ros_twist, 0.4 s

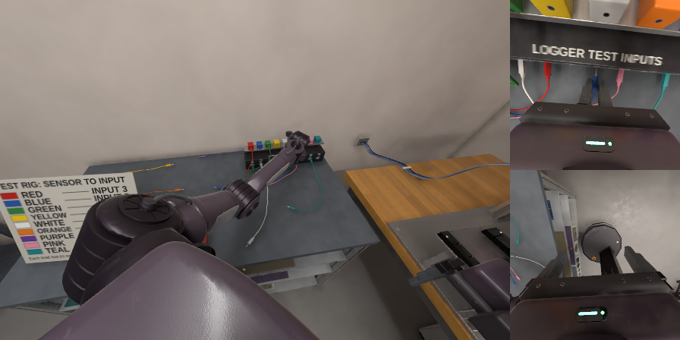R 325 -158 1118, 0 0 -100, -56 -83 0, 110. L 702 357 860, 21 26 -94, 78 -62 0, 11. Base. Head 42 45. Camera 116 55 1464, 52 47 -71, 67 -74 0

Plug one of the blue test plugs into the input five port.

right_twist: {linear: {x: 0.000, y: 0.000, z: 0.000}, angular: {x: 0.00, y: 0.00, z: 0.00}}
right_gripper: {position: 0.110}
left_twist: {linear: {x: 0.006, y: 0.012, z: 0.000}, angular: {x: 0.00, y: 0.00, z: 0.00}}
left_gripper: {position: 0.000}
cmd_vel: {linear: {x: 0.000, y: 0.000}, angular: {z: 0.000}}
head: {pan: 0.00, tilt: 0.00}
